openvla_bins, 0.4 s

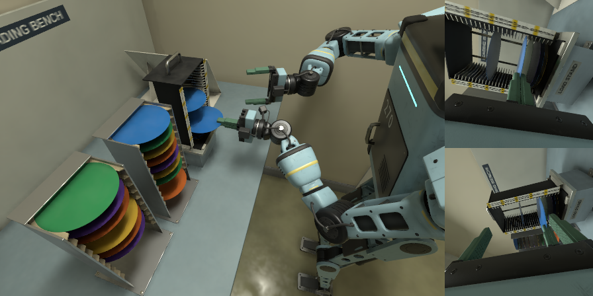R 96 -215 789, -100 8 -1, 5 68 73, 110. L -6 -93 784, -95 -21 25, 4 68 73, 0. Base. Camera 694, -4 -68 -73

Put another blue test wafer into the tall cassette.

128 128 128 128 128 128 255 103 123 136 128 128 128 0 128 128 128
